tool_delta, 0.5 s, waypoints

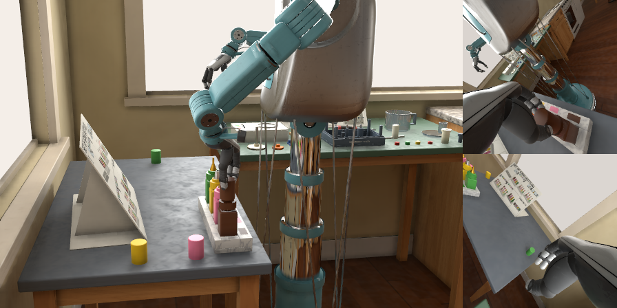R -55 310 2113, 0 100 0, -87 0 -49, 35, tips 16 22 124, 21 72 126, 4 72 125. L -4 413 1252, 0 100 0, -34 0 -94, 30, tips 14 -24 124, 21 -68 125, 4 -68 125. Base. Camera 588, 0 26 96, 100 -1 0

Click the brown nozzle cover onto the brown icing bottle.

R500500500500500500501t500499500 L500499513500500500486t502473492i499518494m501509497 B500500500
